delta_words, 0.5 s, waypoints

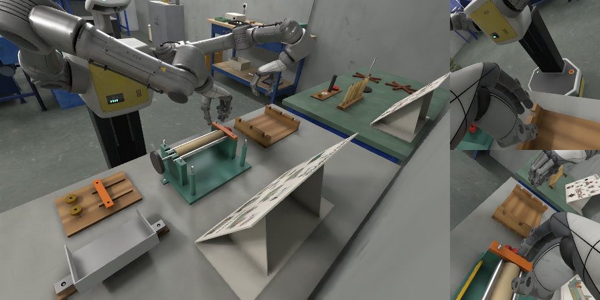R -5 385 660, 1 100 0, 78 -1 63, 34, tips 14 25 134, 25 76 136, 7 75 136, -11 43 71. L 190 374 892, 0 100 0, 100 0 -6, 24, tips 15 -30 134, 25 -71 136, 6 -71 135, -12 -72 131. Base. Camera 554, 4 62 78, 100 -7 0

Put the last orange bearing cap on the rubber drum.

R left 164 down 1 near 119 ccw 1 close 1t500500500r500500500 L near 1 tipaway 0 open 1t500500500i500499500m500499500r500500500
